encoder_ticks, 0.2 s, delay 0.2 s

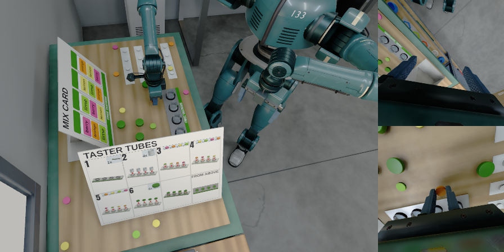R joints 89 45 -112 93 -92 67 87, 481 -243 50, 0 0 -100, -62 -78 0, 24. L joints 115 39 -103 113 -71 86 -109, 396 129 265, 0 0 -100, 0 100 0, 110. Torso joints 430. Base. Camera 936 207 945, -44 -25 -86, -63 78 9
3058,2563,778,3103,1001,2816,3032,24,3358,2487,879,3332,1242,3023,813,110,430,0,0,2048

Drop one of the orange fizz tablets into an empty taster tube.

3109,2521,779,3212,1006,2850,3174,18,3360,2487,880,3330,1245,3025,812,110,428,0,0,2048
